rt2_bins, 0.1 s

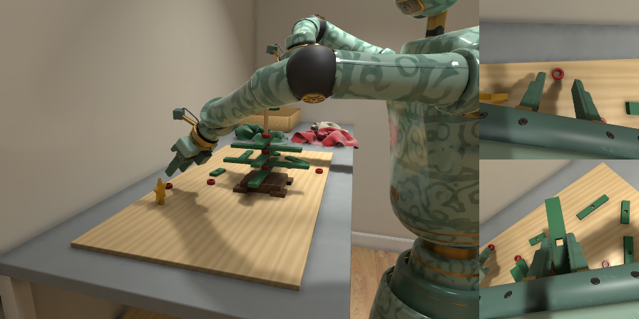R 526 -151 230, 54 -42 -73, -60 -80 1, 23. L 732 33 73, 62 -30 -73, -45 -89 -2, 40. Base. Camera 467 888 341, 11 -96 -26, -99 -11 0

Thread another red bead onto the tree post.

0 120 141 138 128 128 143 255 128 128 128 128 128 128 162 128 128 128
